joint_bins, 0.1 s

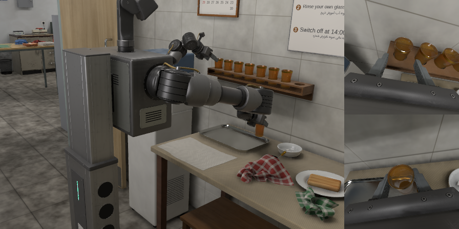R joints 76 17 -100 68 -19 -40 110, 795 -110 114, 84 11 -53, 13 -99 0, 52. L joints 64 6 4 77 -45 -82 40, 806 274 399, 85 -1 -53, -1 -100 0, 62. Torso joints 702. Base. Camera -636 -1086 689, 61 73 -31, 77 -64 2

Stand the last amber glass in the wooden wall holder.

132 133 136 142 115 121 133 115 128 128 128 128 128 128 128 144 128 128 128 128
